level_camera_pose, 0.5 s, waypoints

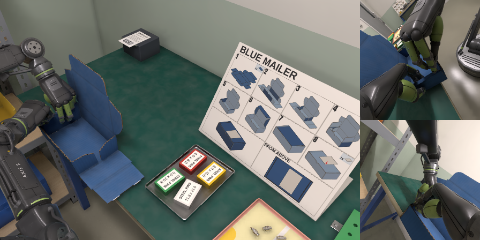R -414 631 665, 6 87 50, 14 -50 86, 0, tips 16 46 123, 25 51 126, 6 46 124, -10 41 61, -21 40 56. L -378 668 720, 0 100 1, -73 0 68, 3, tips 16 -38 123, 26 -55 124, 7 -57 121, -10 -43 56, -22 -41 51. Base. Camera 1506, 0 69 73, 100 0 0
R397658416506587550514450586000t500500500i500500500m500500500r500500500l500500500 L405667430500600501427500568003t500500500i500500500m500500500r500500500l500500500 B500500500

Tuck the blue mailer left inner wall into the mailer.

R402647410509589546517454587000t499498500i499500499m500504501r500500501l500499501 L405665431499600499425500566007t500502500i501498500m500498500r500500501
